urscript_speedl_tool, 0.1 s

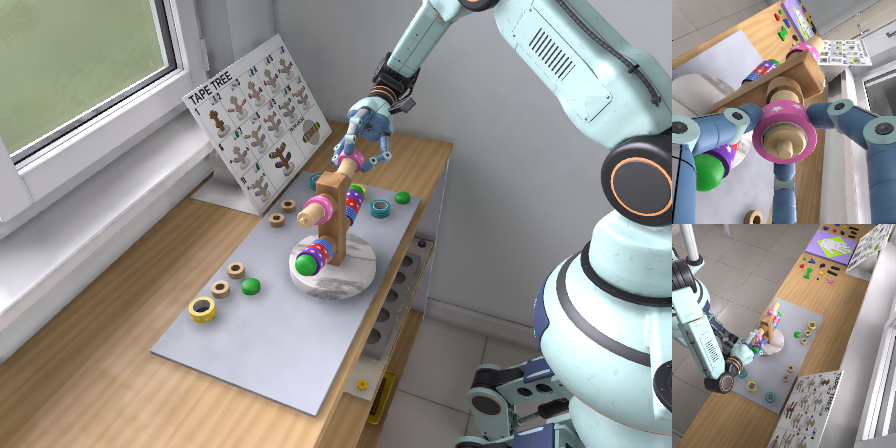R 27 500 806, -38 28 -88, -88 -42 24, 37, tips 0 -26 145, 23 14 145, -24 14 145. Base. Camera 708, 0 63 78, 100 1 0

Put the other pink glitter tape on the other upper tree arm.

speedl(in_tool([-0.002, 0.001, 0.089, 0.00, 0.00, 0.00]), a=5)
rq_move(214)
set_thumb([0.000, 0.000, 0.000])
set_index([0.000, 0.000, 0.000])
set_middle([0.000, 0.000, 0.000])
set_base([0.000, 0.000, 0.00])
